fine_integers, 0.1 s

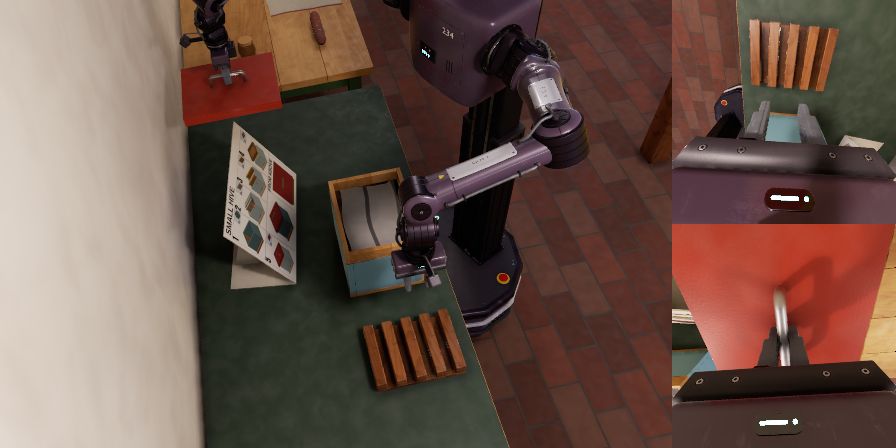R 511 -498 350, 0 0 -100, -43 -90 0, 11. L 514 368 300, 0 0 -100, 91 -42 0, 35. Base. Camera 1004 915 1519, -29 -53 -80, -81 58 -9
51052,-49828,35003,30645,-6896,6,1132,51426,36794,30017,-26424,-16931,-4,3463,0,0,0

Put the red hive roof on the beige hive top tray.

52748,-44847,35910,30673,-6850,3,29,51428,36871,29963,-26441,-16943,13,3463,-22,-9,2
